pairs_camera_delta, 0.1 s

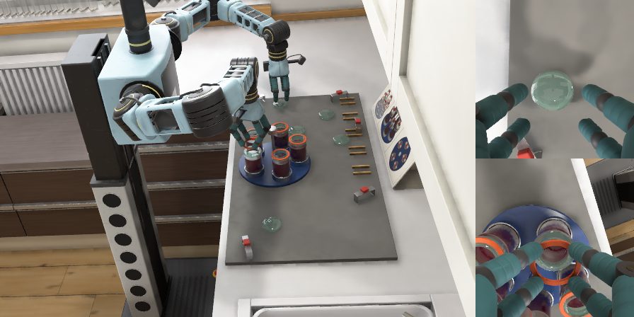R 38 -53 1629, 10 80 59, -90 -18 39, 22, tips 19 -18 131, 19 20 132, -19 20 132, -19 -19 132. L 143 -222 1962, 9 80 59, 9 59 -81, 47, tips 18 32 131, 19 -32 131, -19 -32 131, -19 31 131. Base. Camera 1064, -9 -80 -59

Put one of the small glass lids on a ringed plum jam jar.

R: position x=+1 y=+6 z=+4 rotation rx=+0.1 ry=+0.0 rz=+0.0 grip=-15 thumb thumb_x=-1 thumb_y=+8 thumb_z=-3 index index_x=+0 index_y=-11 index_z=-4 middle middle_x=+0 middle_y=-11 middle_z=-4 ring ring_x=+0 ring_y=+11 ring_z=-4 | L: position x=+2 y=+9 z=+9 grip=+1 thumb thumb_x=+0 thumb_y=+0 thumb_z=+0 index index_x=+0 index_y=+0 index_z=+0 middle middle_x=+0 middle_y=+0 middle_z=+0 ring ring_x=+0 ring_y=+0 ring_z=+0 | base forward=+0 left=+0 turn_left=+0.0
